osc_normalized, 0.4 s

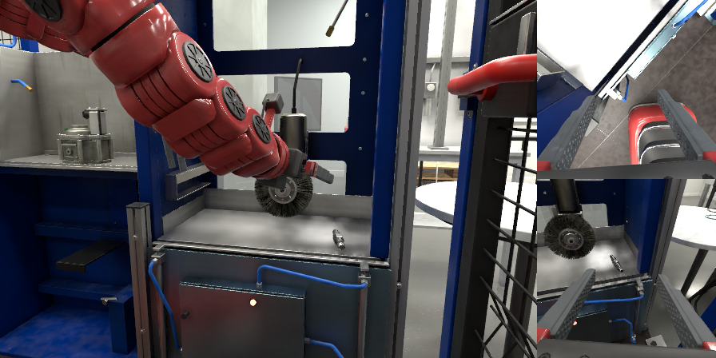R 631 -205 821, 83 45 -31, 46 -89 -6, 80. L 529 224 792, 15 -2 -99, 3 -100 3, 80. Camera 242 -698 929, 52 83 -18, 85 -53 0

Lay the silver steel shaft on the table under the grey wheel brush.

[0.404, 0.334, 0.164, -0.088, 0.091, 0.043, -1.00, -0.510, 0.161, -0.111, -0.067, -0.069, -0.228, -1.00]
